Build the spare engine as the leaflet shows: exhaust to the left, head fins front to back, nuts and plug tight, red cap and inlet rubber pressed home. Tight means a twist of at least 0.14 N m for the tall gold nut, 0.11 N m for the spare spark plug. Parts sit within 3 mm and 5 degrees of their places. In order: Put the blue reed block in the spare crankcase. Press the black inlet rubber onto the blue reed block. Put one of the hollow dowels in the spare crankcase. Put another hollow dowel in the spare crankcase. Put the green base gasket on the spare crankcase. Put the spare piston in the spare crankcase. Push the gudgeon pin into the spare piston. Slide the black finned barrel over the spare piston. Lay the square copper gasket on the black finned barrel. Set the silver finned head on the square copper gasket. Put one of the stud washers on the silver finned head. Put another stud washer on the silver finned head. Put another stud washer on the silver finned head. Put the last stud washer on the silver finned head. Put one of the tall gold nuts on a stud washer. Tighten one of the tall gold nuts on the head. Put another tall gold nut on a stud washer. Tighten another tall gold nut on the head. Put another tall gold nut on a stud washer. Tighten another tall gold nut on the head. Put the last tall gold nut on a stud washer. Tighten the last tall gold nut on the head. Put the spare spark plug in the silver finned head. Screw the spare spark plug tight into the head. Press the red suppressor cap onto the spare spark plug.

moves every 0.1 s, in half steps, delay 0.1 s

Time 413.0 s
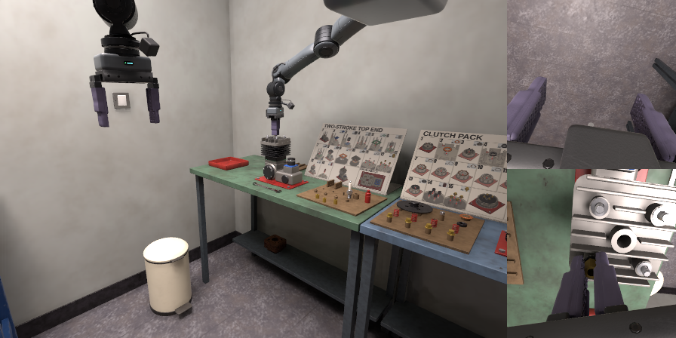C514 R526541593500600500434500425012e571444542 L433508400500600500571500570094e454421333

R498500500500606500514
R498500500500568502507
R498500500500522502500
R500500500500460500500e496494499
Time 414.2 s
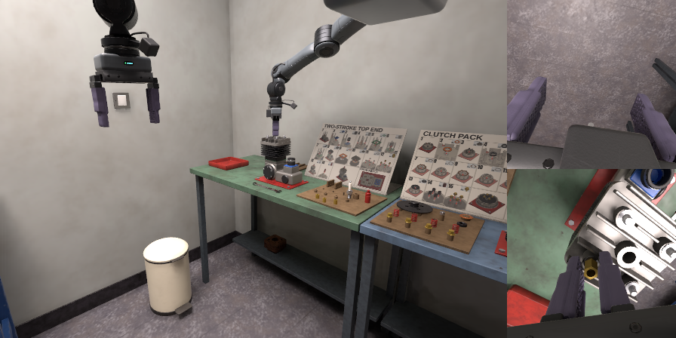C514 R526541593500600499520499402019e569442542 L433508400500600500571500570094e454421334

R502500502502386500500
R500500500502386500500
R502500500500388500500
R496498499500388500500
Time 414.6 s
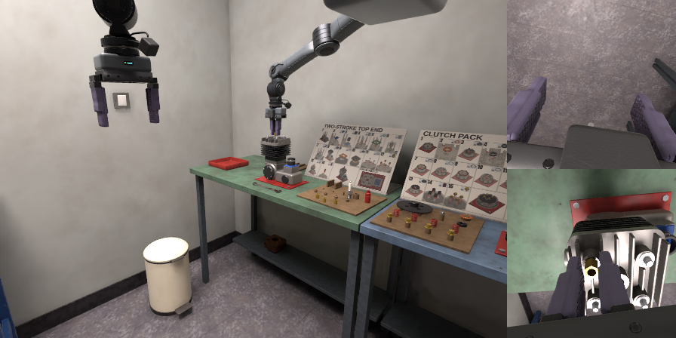C514 R526541593500600500588500453019e568442542 L433508400500600500571500570094e454421334

R498500500500386500500e505490507
R504500501500386500500
R500500500500388500500
R500500502500388500500
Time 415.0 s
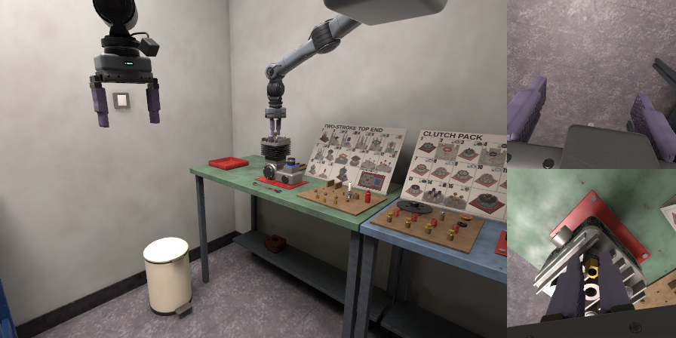C514 R525541593500600500593500538019e570439544 L432508400500600500571500570094e454421333

R500500500500386500500
R502500500500386500500
R502500500500388500500
R498500500500388500500
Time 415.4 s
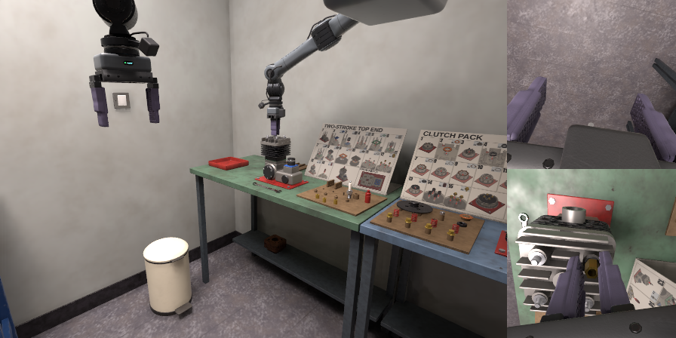C514 R526541593500600500530500596019e570436545 L433508400500600500571500570094e454421333

R498500502500388500500
R498500500500386502500
R500500500500394502481
R502500500500436500500
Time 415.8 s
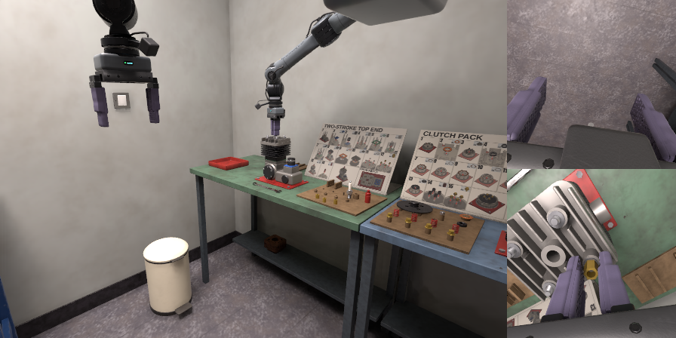C514 R525541593500600500446500584019e571431547 L433508400500600500571500570094e454421333

R498500500500480500500
R500500500
hold
hold
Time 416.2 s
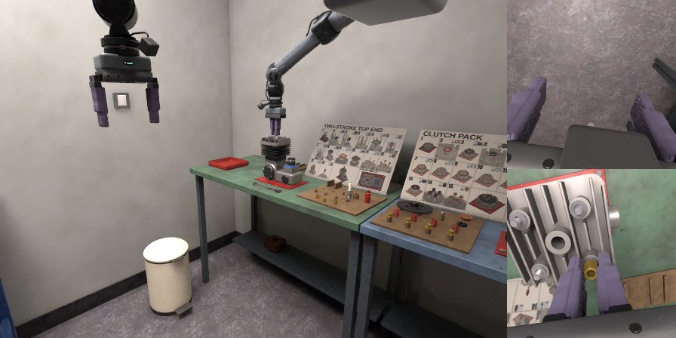C514 R526541593500600500431500573013e571430547 L433508400500600500571500570094e454421333

hold
hold
R500500502500548500500
R500500502500596500500
R500500502500612500500
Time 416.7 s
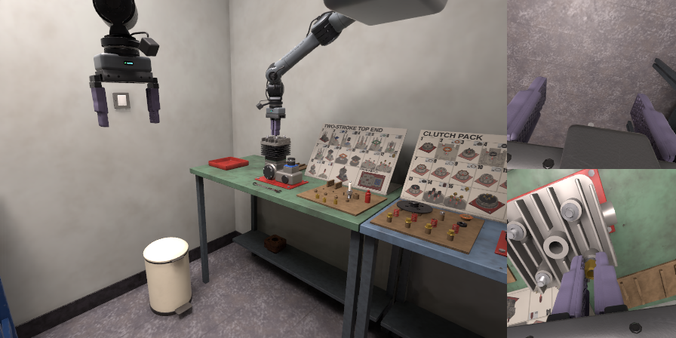C514 R525541593500600500462500592012e571433547 L433508400500600500571500570094e454421333

R500500500500614500500
R500500500500612500500
R500500500500612500500
R500500500500614500500
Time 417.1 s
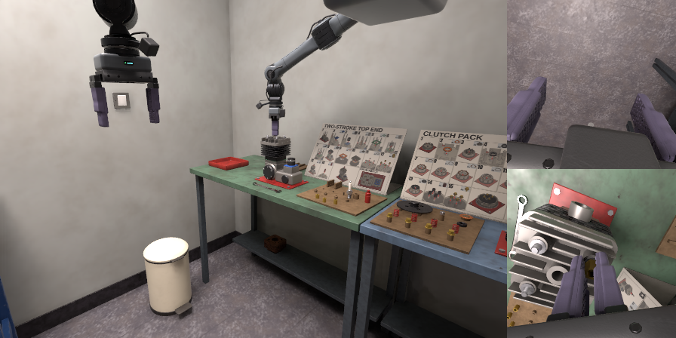C514 R525541593500600500547500588012e570437545 L433508400500600500571500570094e454421333

R500500500500612500500
R500500500500612500500
R500500498500612500500
R500500498500612500500
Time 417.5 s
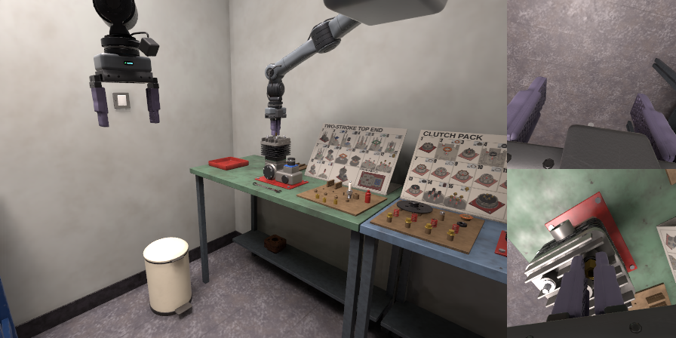C514 R526541593500600500598500521012e569440543 L433508400500600500571500570094e454421334

R498500498500612500500
R498500498500612500500
R498500498500612500500
R498500498500612502500
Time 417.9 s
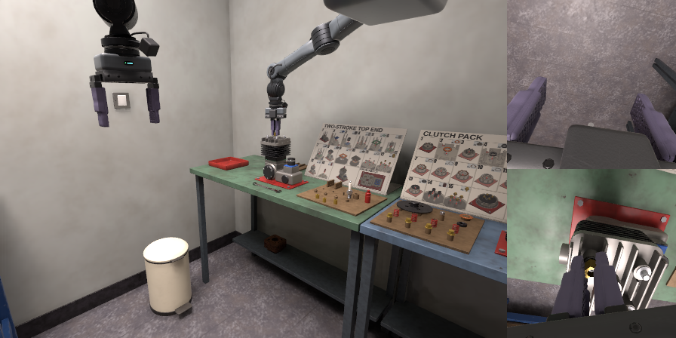C514 R526541593500600500579500439012e568442542 L433508400500600500571500570094e454421334

R498500500500612502500
R498500500498612502500
R498500500500612502500
R498500500500612500500
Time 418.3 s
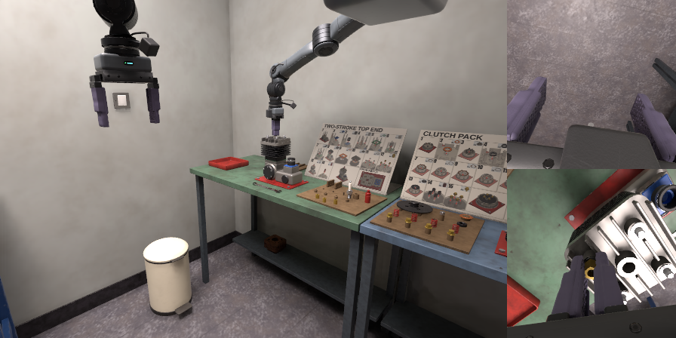C514 R526541593500600500504500400012e570443542 L433508400500600500571500570094e454421333

R498500500500612500500
R498500500500612502500
R498500500500612502500
R498500502500614500500
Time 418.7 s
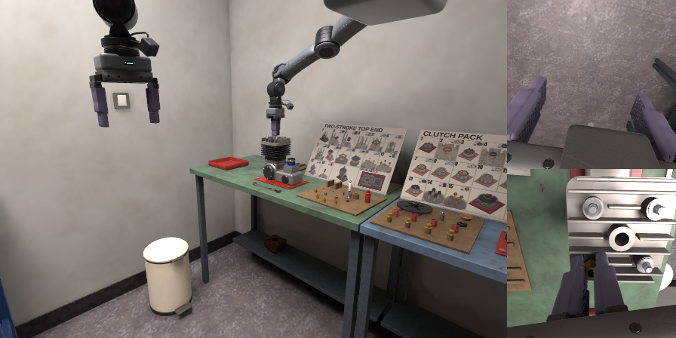C514 R526541593500600500426500433012e572445542 L433508400500600500571500570094e454421333

R498500502500606500515
R498500502500568500507
R498500502500522500500
R498500502502460502500
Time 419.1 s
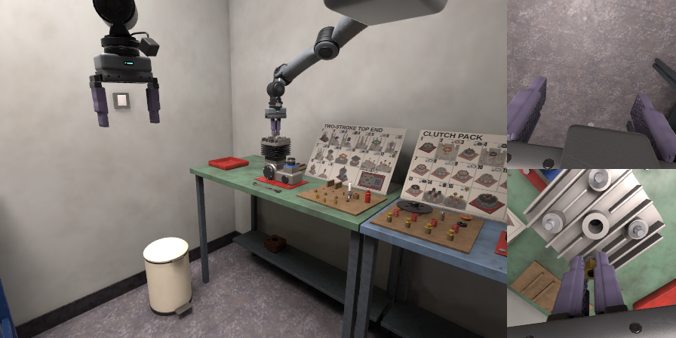C514 R526541593501600500402500479012e571445542 L433508400500600500571500570094e454421333

R498500502502408502500
R498500502500388500500
R498500502500386500500
R500500500500384500500
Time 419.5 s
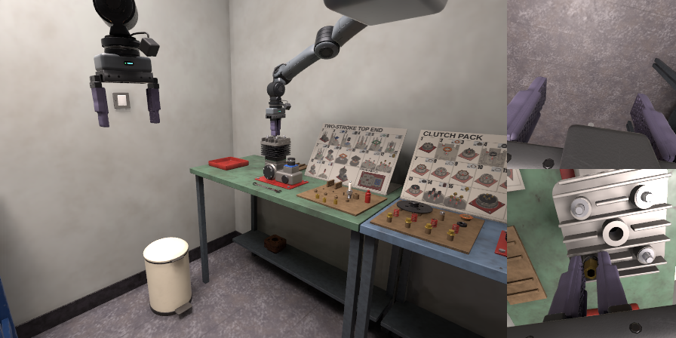C514 R525541593500600500445500416019e570444542 L432508400500600500571500570094e454421333

R502500500500384500500
R500500500500386500500
R498498500500386500500
R502500500500386500500
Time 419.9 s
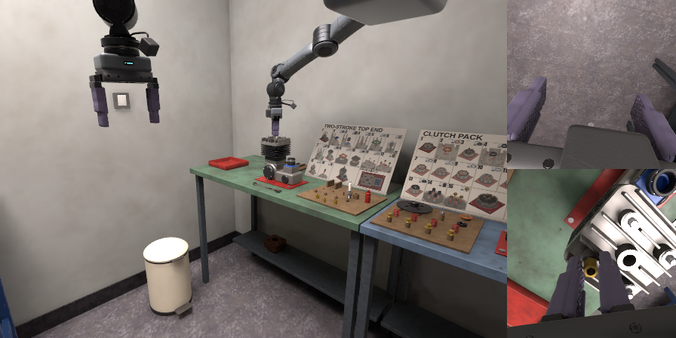C514 R525541593500600499531500405019e568443541 L433508400500600500571500570094e454421333

R502500502500388500500
R500500502500386500500
R498500500500386502500
R500500500500388500500
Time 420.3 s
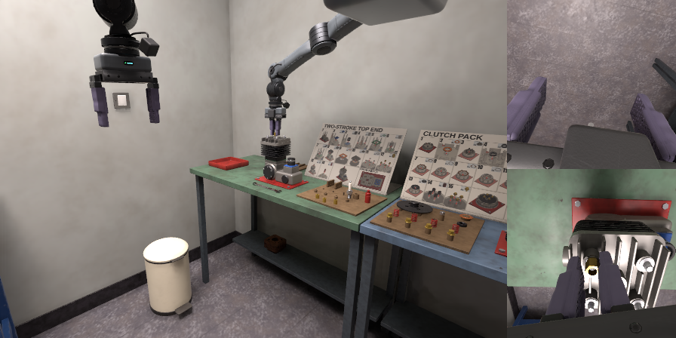C514 R525541593500600499593500463019e566442541 L432508400500600500571500570094e454421333

R502500500502388500500
R496500499500386502500
R504500501500386500500e508486510
R496498499500386500500
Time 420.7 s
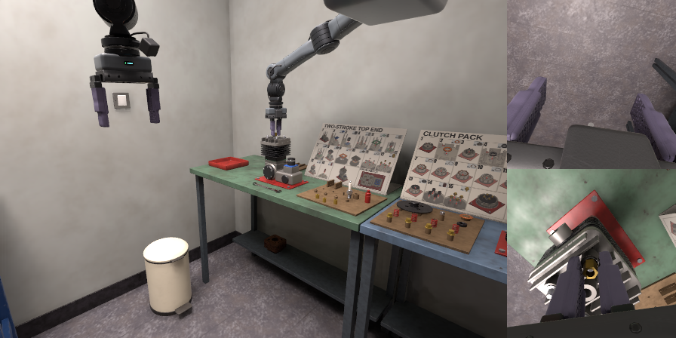C514 R525541593500600500588500548019e568440543 L433508400500600500571500570094e454421334

R502500500500388500500
R500502500500388500500
R502500500500386500500
R498500500500386502500
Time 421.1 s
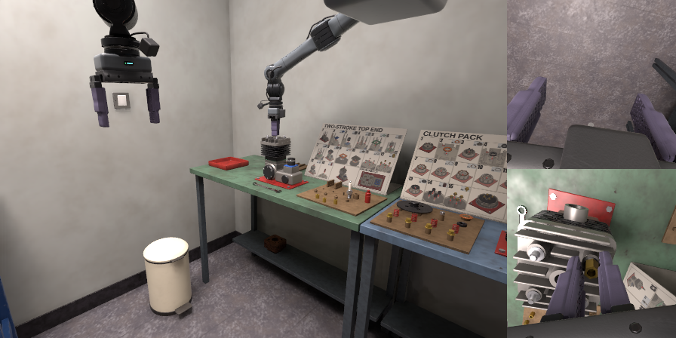C514 R525541593501600500519500598019e570436545 L433508400500600500571500570094e454421334

R500500502500388502500
R500500500500388500500
R498498500500394500481
R500500500500436500500
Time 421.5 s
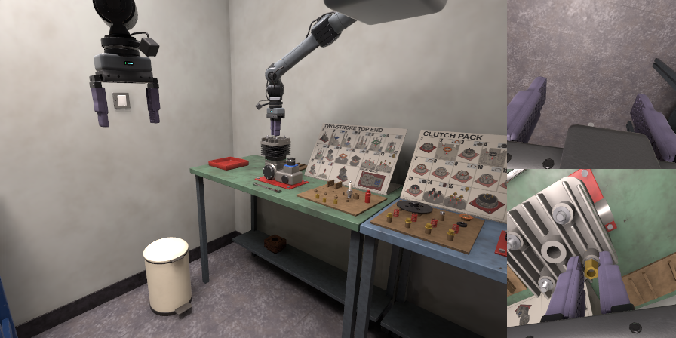C514 R525541593500600500438500579019e570432546 L433508400500600500571500570094e454421334

R502500500500480500500
hold
hold
R500498500500500500500
hold
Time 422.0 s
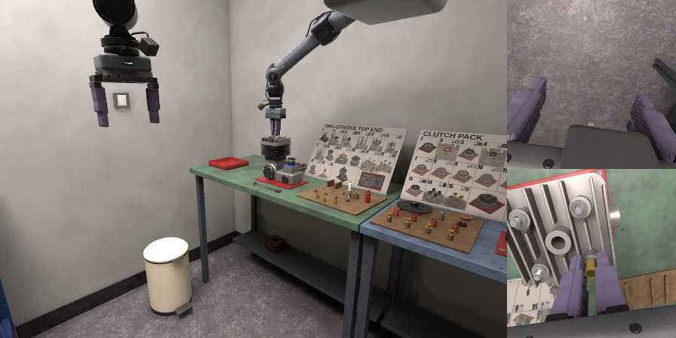C514 R526541593500600500431501573014e570431547 L433508400500600500571500570094e454421334

hold
R500498500500546500500
R500498500500592500500
R500498500500606500500
R500498500500608500500
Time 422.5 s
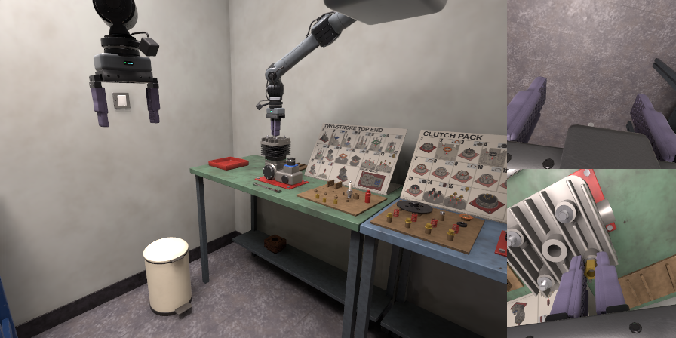C514 R526541593500600500470500595014e570434546 L433508400500600500571500570094e454421334

R500498500500608500500
R500498500500608500500
R500498500500608500500
R500498500500606500500
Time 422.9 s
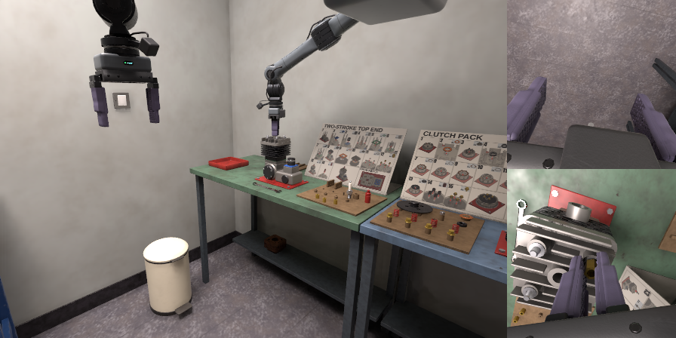C514 R526541593500600500551500586014e569438544 L433508400500600500571500570094e454421334

R500498500500606500500
R500498500500608500500
R498498500500608500500
R498498500500606500500
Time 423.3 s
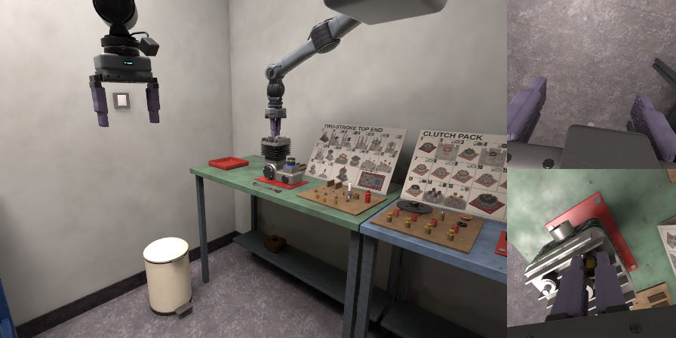C514 R526541593500600500598500520014e568441542 L433508400500600500571500570094e454421334

R498498500500606500500
R498498500500608500500e502508498
R498500500500608502500
R498500500500606502500
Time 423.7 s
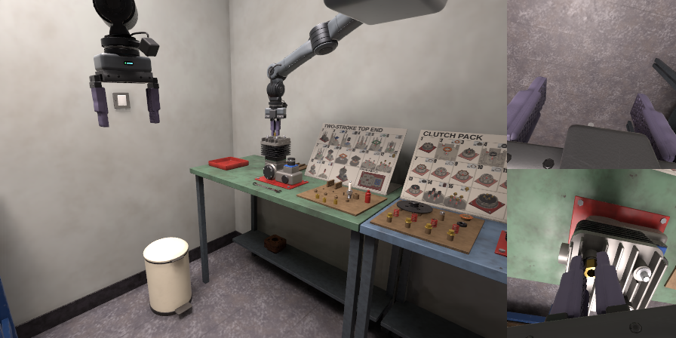C514 R526542593501600500581500441014e568442542 L433508400500600500571500570094e454421333

R498500500500608502500
R498500500500608502500
R498500500500606500500
R498500500500608500500e498500498
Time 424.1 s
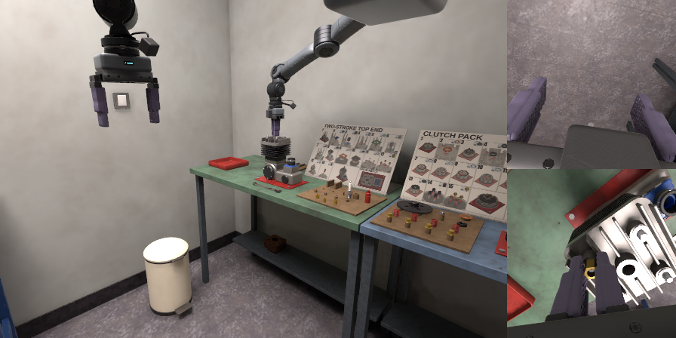C514 R526542593500600500511500401014e570444542 L433508400500600500571500570094e454421333

R498500500500608502500
R498500500500608502500
R498500500500608500500
R500500500500600500500
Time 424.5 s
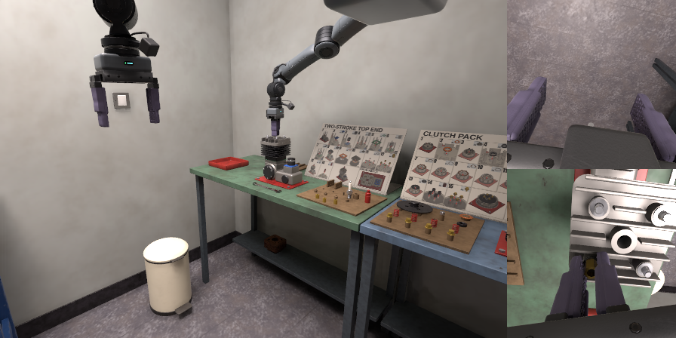C514 R526542593500600500434500425014e571445542 L433508400500600500571500570094e454421334

R500500500500560500500
R500500498500520500500
hold
hold
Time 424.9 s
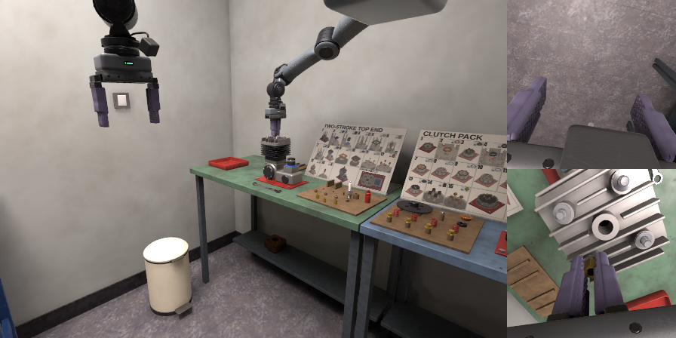C514 R526541593500600501411500455012e572446542 L433508400500600500571500570094e454421334

R500500498498540502500
R500500498498574500500
R500500498500554500500
hold
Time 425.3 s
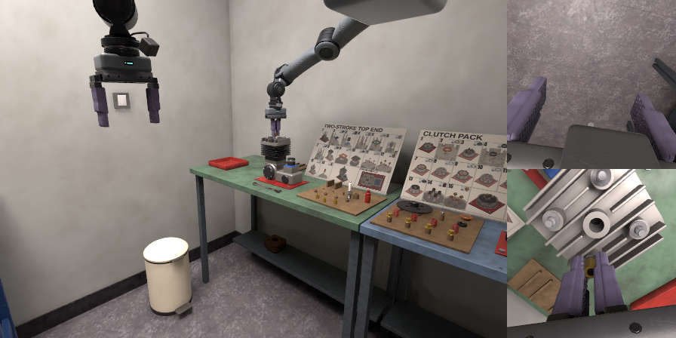C514 R526542593500600500401500486012e573446542 L433508400500600500571500570094e454421334

hold
hold
R498500498498506500514
R498500498500502500507
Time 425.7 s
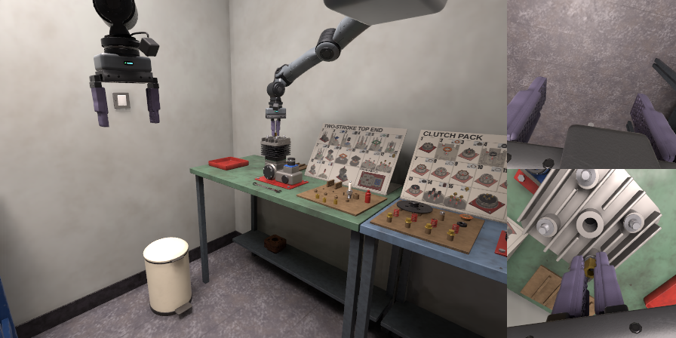C514 R526541593500600500400500490012e573446542 L433508400500600500571500570094e454421334

R498500498500460502500
R500500498500412500500
R502500502500394500500
R500500502500390500500
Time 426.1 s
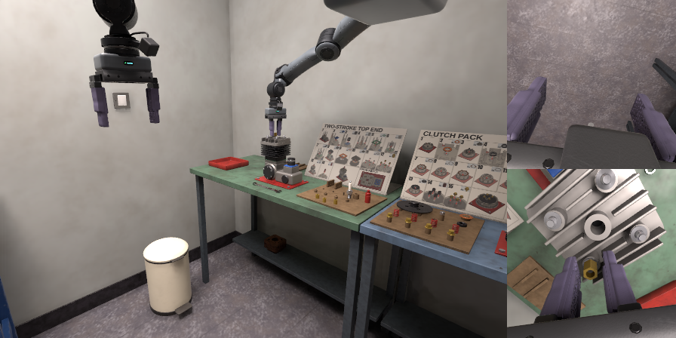C514 R525542593500600500414500450025e572446542 L433508400500600500571500570094e454421334

R500498500500390500500
R500500498500390500500
R500500500500390500500
R500500502500390500500
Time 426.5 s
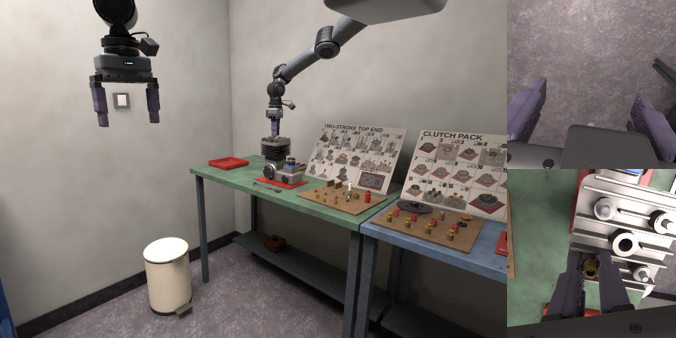C514 R526542593500600500481500402019e570444542 L433508400500600500571500570094e454421334

R500500500500390500500
R500500500500396500481
R502500502500436500500
hold
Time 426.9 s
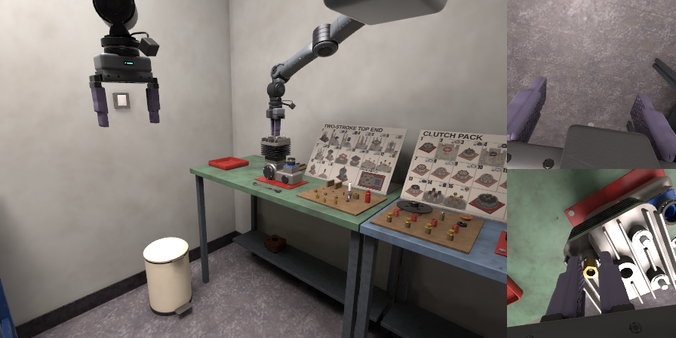C514 R526542593500600499555500417019e567442541 L433508400500600500571500570094e454421334

R500500498
hold
R500500500500500500500
hold
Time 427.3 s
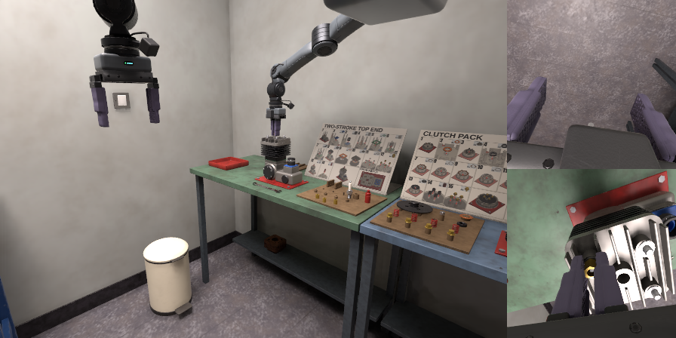C514 R526542593500600499559500419012e568442541 L433508400500600500571500570094e454421334

hold
R498500500500542500500
R498500500500576500500
R500500500500554500500
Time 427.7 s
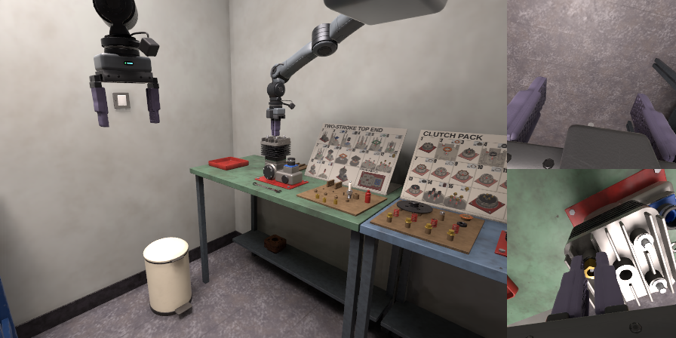C514 R525542593500600500533500406014e568443541 L433508400500600500571500570094e454421334

hold
R502500500500504500500
hold
hold
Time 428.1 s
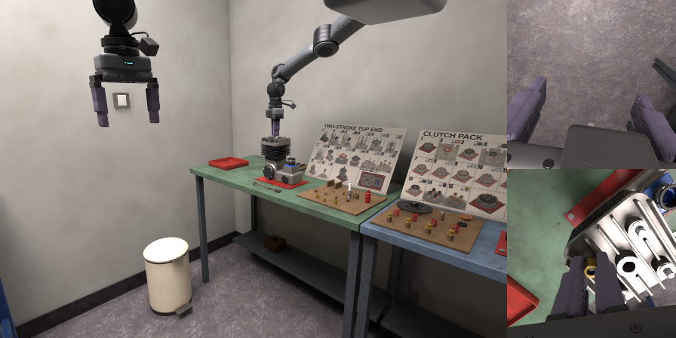C514 R525542593499600500526500403013e569443542 L432508400500600500571500570094e454421334

R500500500500502500514
R500500500500500500506
hold
hold
hold
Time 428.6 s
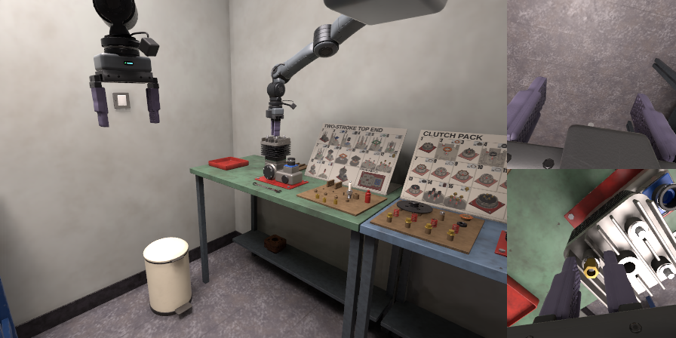C514 R525542593499600500526500403019e569443542 L433508400500600500571500570094e454421334

hold
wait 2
R500480500
R500464498500498500506
R511470482500482498500
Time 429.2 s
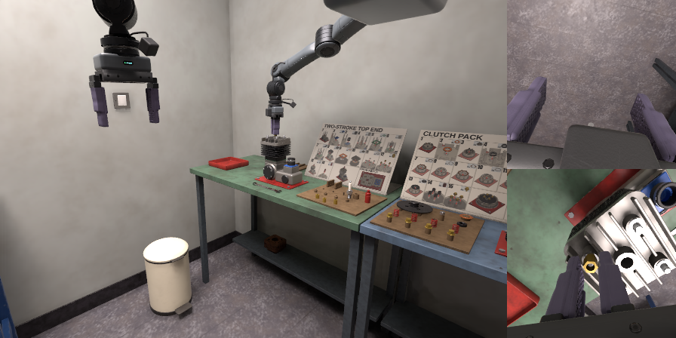C514 R525537593499600500526500404019e574443544 L433508400500600500571500570094e454421333

R519486459500466500500
R525494450500460500500
R523494451498456500500
R526498435498440500500e569498514
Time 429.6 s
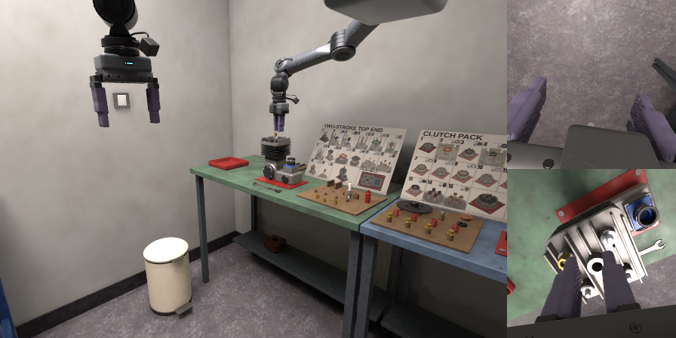C514 R530535583500600500553500415026e591447548 L433508400500600500571500570094e454421333

R538506411500420500500e581480522
R551524397500412500500e574476519
R549538397498412500500e560492506
R542552402498416500500e545510496
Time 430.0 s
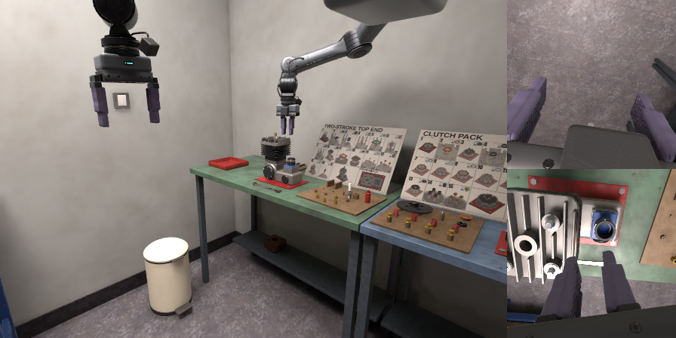C514 R540539562500600501594500465026e607444552 L433508400500600500571500570094e454421333

R541562408498420500500
R540568414498424500500
R537570417500426502500
R537570417500426502500
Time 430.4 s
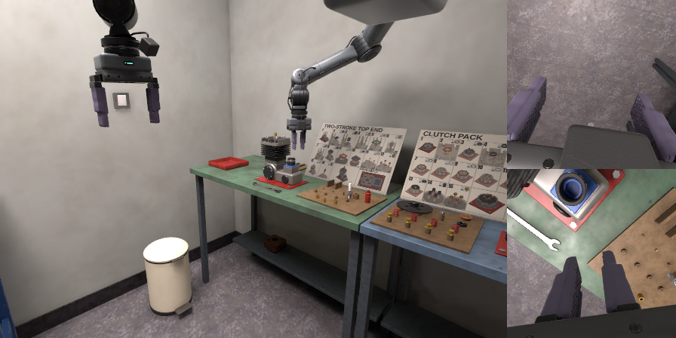C514 R549554542500600500597500524026e613449549 L433508400500600500571500570094e454421334

R539572415500426500500
R537570417500426500500
R537570415500426500500
R537568417500426500500
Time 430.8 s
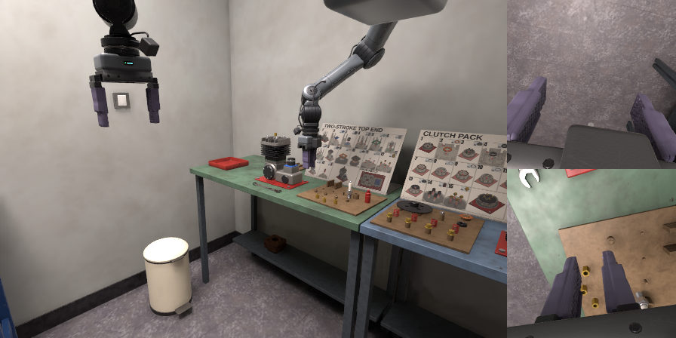C514 R557570523500600500568500573026e613455545 L433508400500600500571500570094e454421334

R534566421500428502500
R523544447500452502500
R510518479500482500500
R502504498
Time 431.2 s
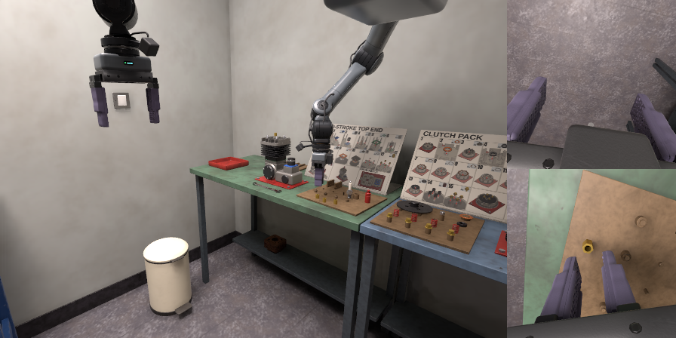C514 R562580511500600500538500593025e611460542 L433508400500600500571500570094e454421334

R502500500500500500500
hold
hold
R494538499500496500500
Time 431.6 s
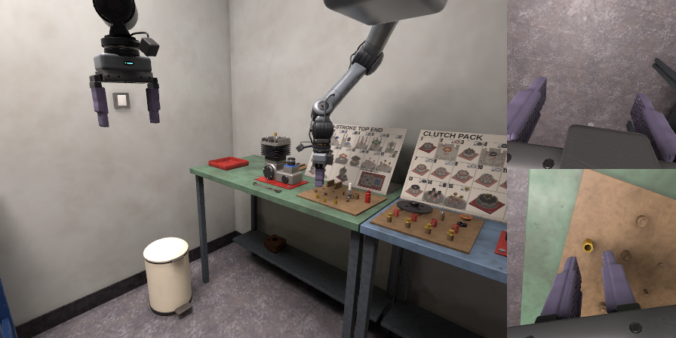C514 R563580511500600500538500593025e611460542 L433508400500600500571500570094e454421334

R489572496500494500500
R491562494500496500500
R496534499
hold
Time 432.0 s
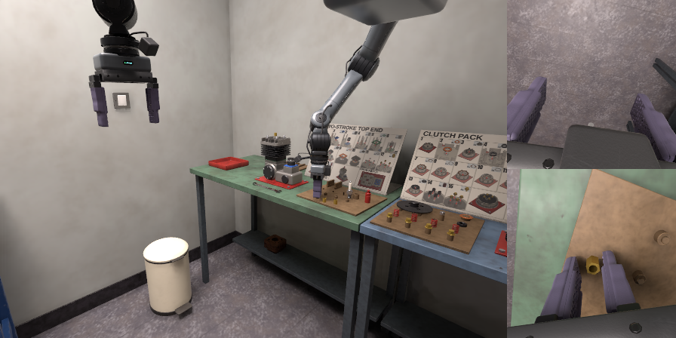C514 R561593511500600500535500594025e606467537 L432508400500600500571500570094e454421333

hold
R500500500500498502475
hold
R500500500500500500500
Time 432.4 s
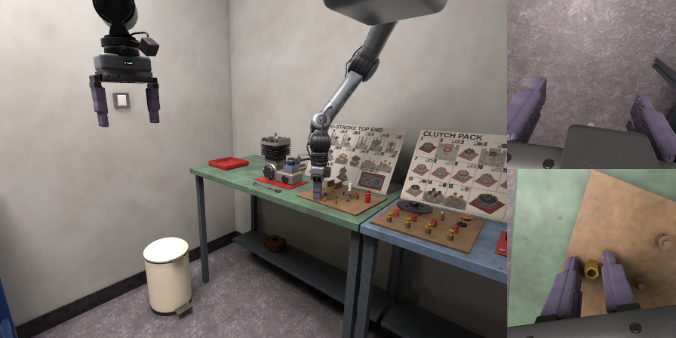C514 R561593511500600500534500594025e606467537 L433508400500600500571500570094e454421334

hold
hold
hold
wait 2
R500480500
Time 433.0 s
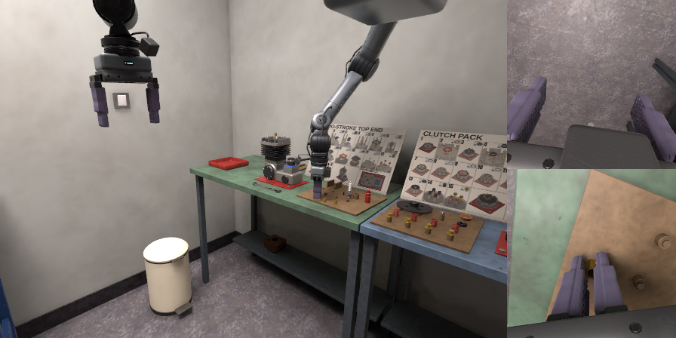C514 R561593511500600500534500594012e606467537 L433508400500600500571500570094e454421333

R497460506500496500500
R484440534500480500500
R465428561500462500500
R456422576500452498500
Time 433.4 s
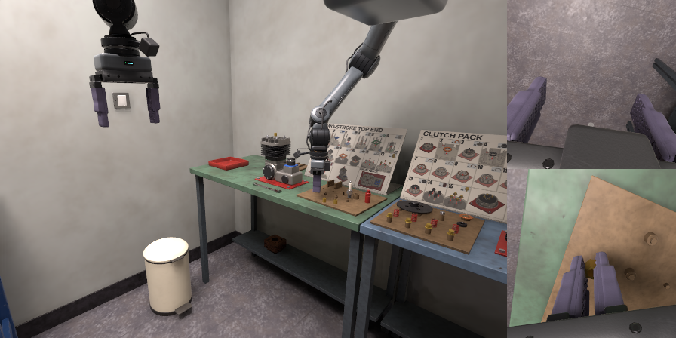C514 R558583516499600500524500597012e607459543 L433508400500600500571500570094e454421333

R454424575498448498500
R457424574498450500500
R457424574500450500500
R457424574500450500500
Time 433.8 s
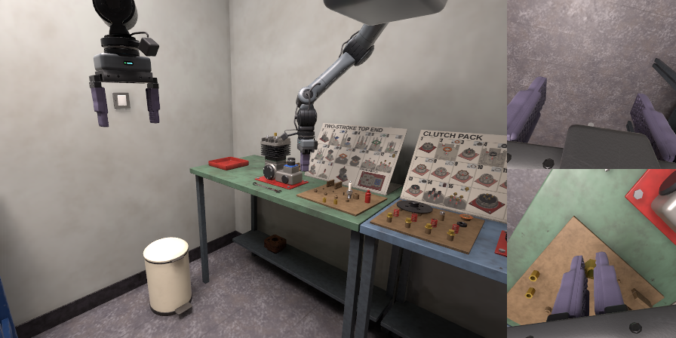C514 R548565532500600499485500599012e603446550 L433508400500600500571500570094e454421333

R454424575500450500500
R454424575500450500500
R454426575500450500500
R454430577500448500500
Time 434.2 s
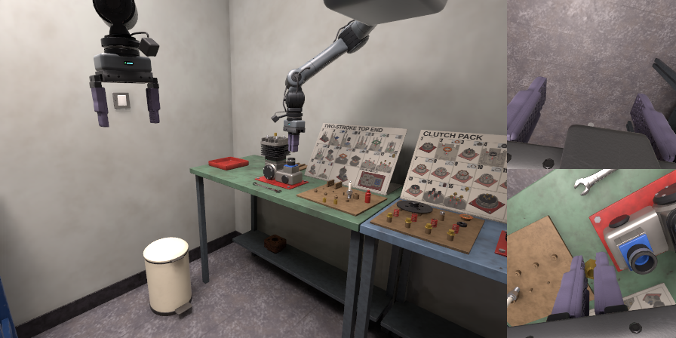C514 R538548549499600499448500585012e598434554 L433508400500600500571500570094e454421333

R451436581500446500500
R448450586502442500500
R449466584502442500500
R468490553500464498500
